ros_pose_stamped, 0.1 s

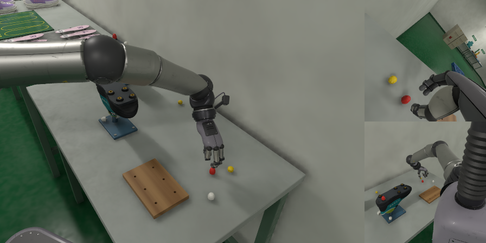R 359 -603 63, 0 2 -100, -74 -68 -1, 27, tips 13 20 104, 20 59 105, 5 59 105, -8 34 55. Base. Camera -194 -743 619, 73 31 -61, 40 -92 2
pose: {position: {x: 0.3589, y: -0.6035, z: 0.0631}, orientation: {x: -0.915, y: 0.403, z: 0.002, w: 0.009}}
gripper: {position: 0.0270}
thumb: {thumb_x: 0.0127, thumb_y: 0.0196, thumb_z: 0.1042}
index: {index_x: 0.0198, index_y: 0.0591, index_z: 0.1049}
middle: {middle_x: 0.0053, middle_y: 0.0593, middle_z: 0.1051}
ring: {ring_x: -0.0081, ring_y: 0.0336, ring_z: 0.0553}
base: {forward: 0.0000, left: 0.0000, turn_left: 0.000}

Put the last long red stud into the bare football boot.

pose: {position: {x: 0.3601, y: -0.6098, z: 0.0556}, orientation: {x: -0.922, y: 0.388, z: -0.001, w: 0.006}}
gripper: {position: 0.0268}
thumb: {thumb_x: 0.0127, thumb_y: 0.0198, thumb_z: 0.1042}
index: {index_x: 0.0198, index_y: 0.0592, index_z: 0.1049}
ring: {ring_x: -0.0082, ring_y: 0.0336, ring_z: 0.0548}
base: {forward: 0.0000, left: 0.0001, turn_left: 0.000}
